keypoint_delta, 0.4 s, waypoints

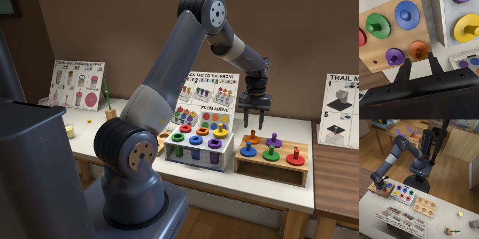R 253 454 862, 0 100 0, -91 0 41, 42. Base. Camera 596, -3 43 90, 100 6 0

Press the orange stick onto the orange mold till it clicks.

R503529499499501501499501501 B500500500
